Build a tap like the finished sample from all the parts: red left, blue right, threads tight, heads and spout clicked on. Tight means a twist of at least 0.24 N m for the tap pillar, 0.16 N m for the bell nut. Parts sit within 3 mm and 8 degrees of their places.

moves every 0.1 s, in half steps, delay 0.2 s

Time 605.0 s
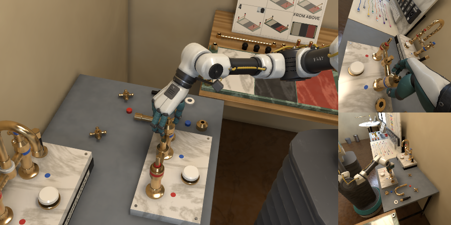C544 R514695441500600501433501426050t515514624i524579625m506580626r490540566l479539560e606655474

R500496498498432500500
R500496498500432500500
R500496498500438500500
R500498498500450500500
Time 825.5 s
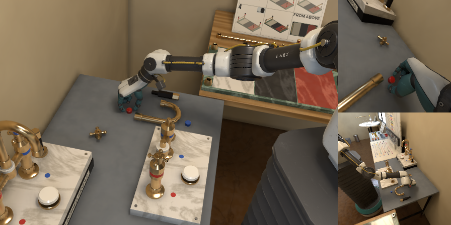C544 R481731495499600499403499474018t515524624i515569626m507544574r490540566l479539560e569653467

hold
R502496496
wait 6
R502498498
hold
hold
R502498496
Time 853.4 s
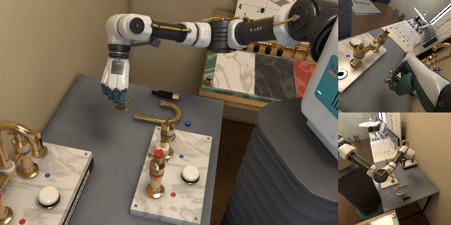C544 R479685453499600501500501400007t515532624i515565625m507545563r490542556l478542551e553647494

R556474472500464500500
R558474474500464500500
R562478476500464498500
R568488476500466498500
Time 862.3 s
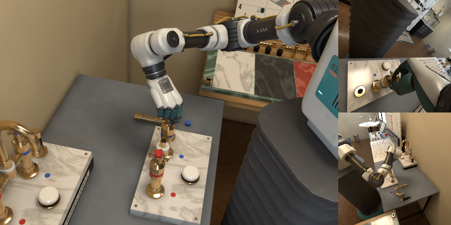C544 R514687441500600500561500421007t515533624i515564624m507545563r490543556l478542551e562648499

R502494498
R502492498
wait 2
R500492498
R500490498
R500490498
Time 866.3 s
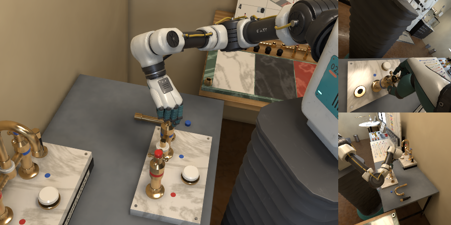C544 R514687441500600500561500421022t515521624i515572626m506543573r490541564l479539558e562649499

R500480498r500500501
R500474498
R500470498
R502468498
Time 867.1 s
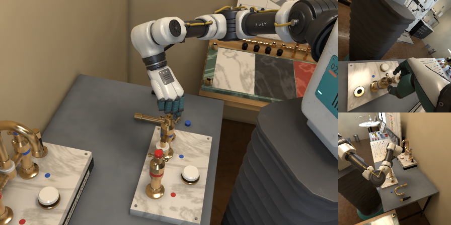C544 R514680441500600501561501421021t515521624i515572626m506543574r490540566l479539559e560642502

hold
R500496498
hold
hold
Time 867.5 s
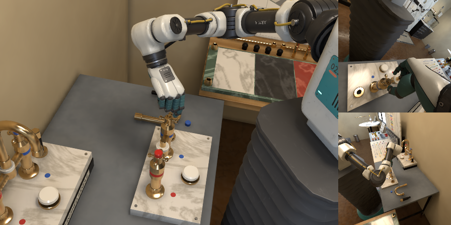C544 R514678441500600501561500421021t515521624i515572626m506543574r490540566l479539559e559640503

hold
B500500496
B500500483
B500500466
B500500451
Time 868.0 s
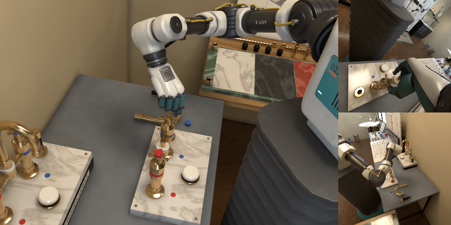C544 R514678442500600501560500420021t515521624i515572626m506543574r490540566l479539559e560640504

B500500440
B500500437
B500500438
B500500444
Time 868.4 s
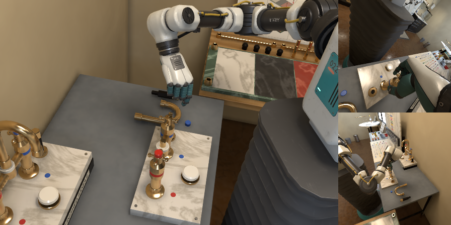C544 R522678457500600500547500412021t515521624i515572626m506543574r490540566l479539559e575640509

B500500456
B500500473
hold
hold
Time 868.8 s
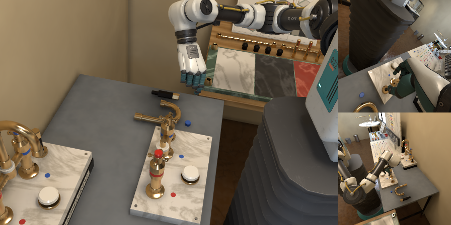C544 R533677469500600500533500406021t515521624i515572626m506543574r490540566l479539559e594640514

B500500500
hold
hold
hold
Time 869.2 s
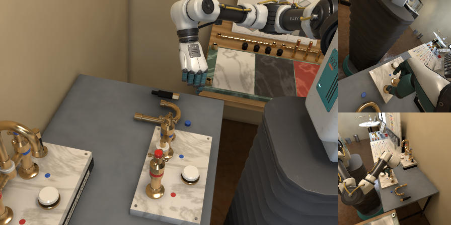C544 R533678470500600500532500405021t515521624i515572626m506543574r490540566l479539559e596640514

hold
R500498498t500501500i500498500
R498506502500504500500t500503500i500496499
R498518508500508500500t501508499i501491498m500501498r500500498l500501499
R494538520500514500500t500503500i500497500m500501500r500500499l500501500
R492556530500520500500t500506499i500494499m500500499r500500498l500501499
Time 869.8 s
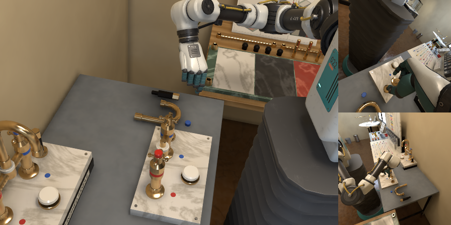C544 R533678470500600500531500405020t515522624i516571625m506543574r490540566l479539559e596639514

R492574538500528500500t499497501i499504501m500500502r500500501l500500501
R494586540502534502500
R500592534502536502500
R510590526500536502500t500498500
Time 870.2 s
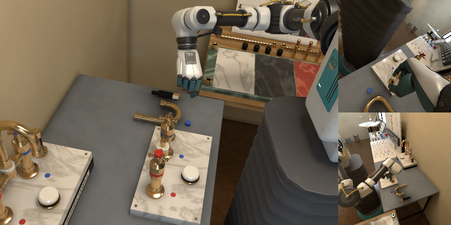C544 R532691477501600500516500401014t515527624i516567625m506543573r490540565l479539559e601639515

R514588520500534500500
R516588518502532500500
R510586512502524500500
R506576506500514502500
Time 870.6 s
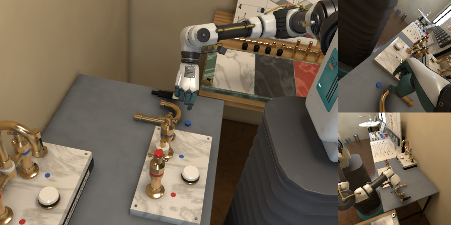C544 R534710483501600500491500400018t515524624i515570625m506544574r490540566l479539560e608642514

R502556500500506502500
R500536496
R500514496
hold
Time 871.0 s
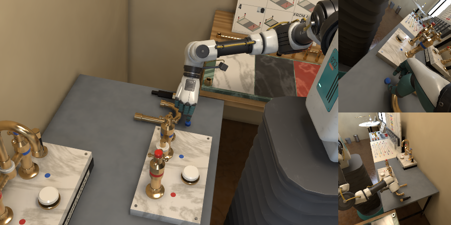C544 R535724484500600500482500402018t515523624i515570625m506544574r490540566l479539560e612652506

hold
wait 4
R498500498
R498504496
R498510494
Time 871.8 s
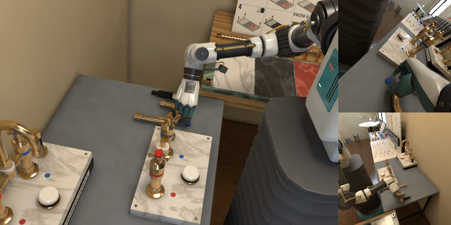C544 R535725484500600500482500402018t515523624i515570625m506544574r490540566l479539560e612654505

R500516492
R500518494
R498518496
R498514498
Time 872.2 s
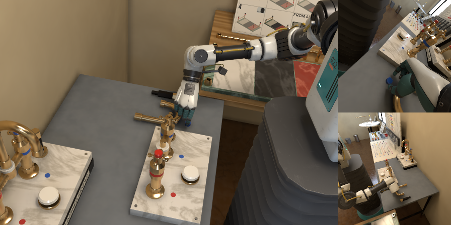C544 R535727483500600500482500402018t515523624i515570625m506544574r490540566l479539560e612656503

R500508498
R500502498
hold
hold
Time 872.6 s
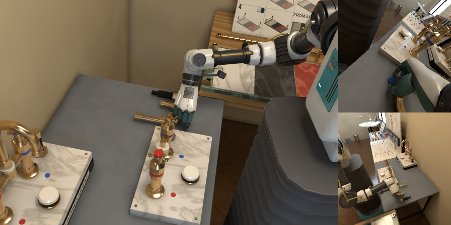C544 R535731483500600500482500402018t515523624i515570625m506544574r490540566l479539560e611659500

hold
hold
R500500500
hold
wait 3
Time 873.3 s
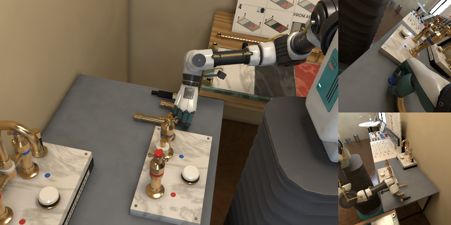C544 R535731483500600500482500402018t515523624i515570625m506544574r490540566l479539560e611659500

Rt501506500i500495500
hold
Rt500505500i500495500
Rt500505500i500495500
Ri500495500
Rt500502500i500497500
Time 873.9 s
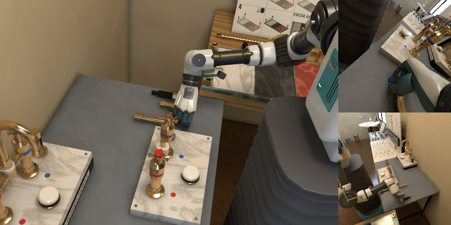C544 R535731483500600500482500402011t515529624i515565625m506544574r490540566l479539560e611659500

Rt500503499i500495499m500500499
Rt500508497i501491497m500500497r500500497l500500498
Rt501510497i502490497l501500497
Rt501512497i502489497m500500497r500500497
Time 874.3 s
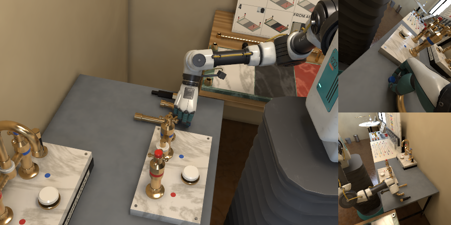C544 R535731483500600500482500402009t515530625i515563626m506544574r490540566l479539560e611659500

Rm500500497r500500497l501501497
Rm500500497r500500497
R500492498m500500497l500500498
R500482500t501510497m500500497r500501497l500500498
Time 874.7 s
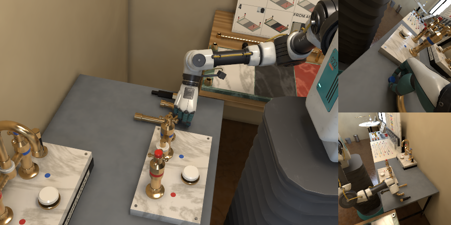C544 R535731483500600500482500402008t515531624i516562626m506544570r490540562l479540556e611659500

R498466500
R494450498m500500497r500501497l500501498
R486436494
R476430490500498500500m500500497r500501498l500501498
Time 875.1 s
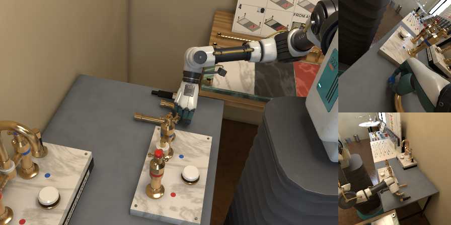C544 R535727483500600500482500402008t515531624i516563626m506544567r490541559l479540554e611657502

R468428488
R464430488500496500500
R462428486m500501499r500501499l500501499
R464428486
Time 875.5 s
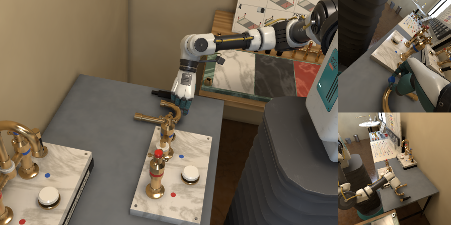C544 R531715482500600501483501401008t515531624i516562626m506544564r490542557l478541552e609650508

R468430482
R468430478500502500500
R468430470500504500500
R466432466500506498500
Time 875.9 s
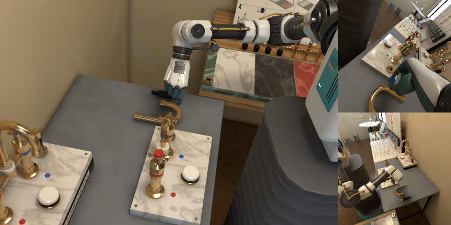C544 R523700479500600501484501401008t515531624i516562626m506545563r490543556l478542551e603648510

R468434462500508498500
R468434462500510500500
R468432464500510500500
R470436464500508500500
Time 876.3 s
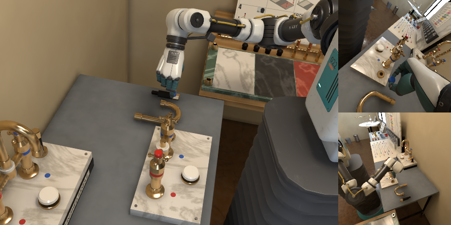C544 R517687473501600501480501402008t515531624i516562626m506545563r490543556l478542551e596649508

R474446454500512500500
R482462442500518500500
R494478430500524500500
R506492424500526500500
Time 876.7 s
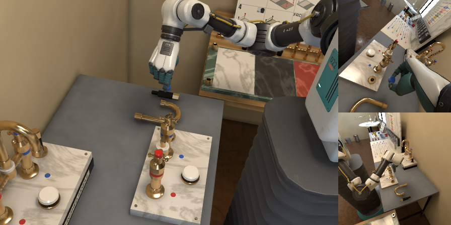C544 R511676465500600501472501404008t515531624i516562626m506545563r490543556l478542551e588653503

R512502422500526502500
R512506424500526502500
R512512432500522500500
R512516444500518500500
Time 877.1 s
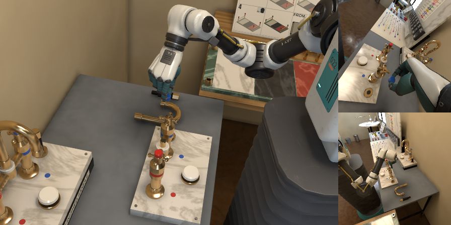C544 R512675451500600500456500410008t515531624i516562626m506545563r490543556l478542551e586665489

R510516464
R506514484502504500500
hold
R500502498
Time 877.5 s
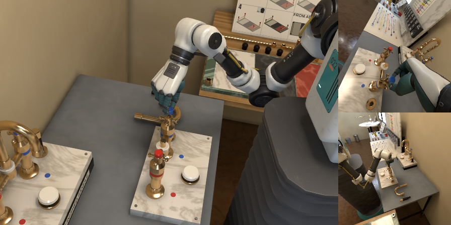C544 R514678441500600500446500416008t515531624i516562626m506545563r490543556l478542551e587676469

hold
hold
hold
hold
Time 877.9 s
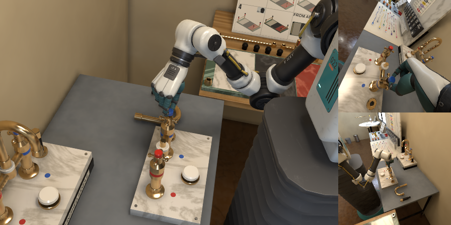C544 R514679441500600500446501416008t515531624i516562626m506545563r490543556l478542551e588677467

hold
R500498498
R500502498
R500504498
R500504496
hold
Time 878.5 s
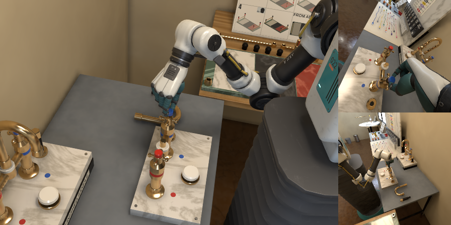C544 R514679441500600501446501416008t515531624i516562626m506545563r490543556l478542551e588677466

Rt502510498
hold
R500498498
hold
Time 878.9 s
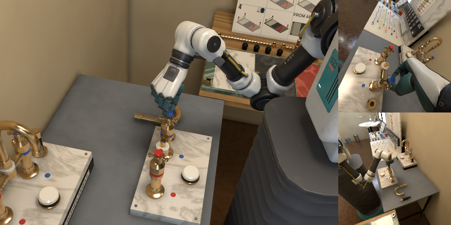C544 R514680441500600501446501416008t515531624i516562626m506545563r490543556l478542551e588677466

hold
hold
R500498496
R500500496
R498500496
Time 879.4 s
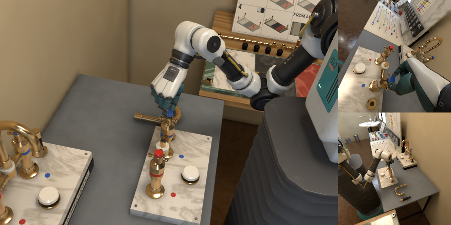C544 R514680441500600501446501416008t516531625i516562626m506545563r490543556l478542551e588677466

R498500496
hold
R500500496
hold
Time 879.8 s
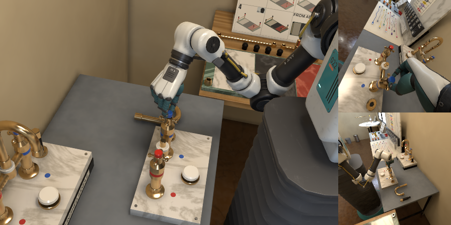C544 R513681441500600501446501416008t516531625i516562626m506545563r490543556l478542551e588677465

R502502496
hold
hold
hold
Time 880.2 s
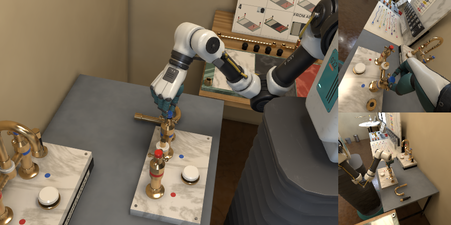C544 R513681441500600501446501416008t516531625i516562626m506545563r490543556l478542551e588677464

hold
hold
R500500498
hold
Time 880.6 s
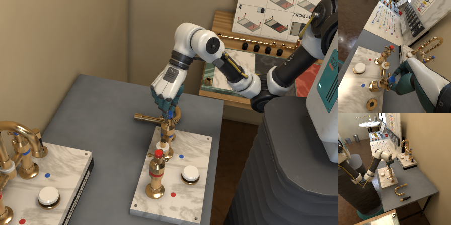C544 R514681441500600501446501416008t516531625i516562626m506545563r490543556l478542551e588677464

R500502500
R500504498
R500504498
R500502496
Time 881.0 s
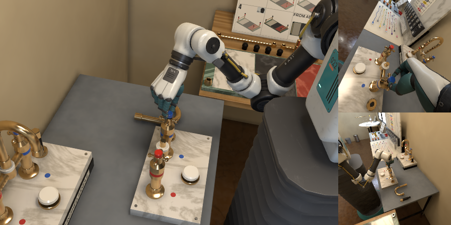C544 R514681441500600501446501416008t516531625i516562626m506545563r490543556l478542551e588677465

R500500498
hold
hold
hold
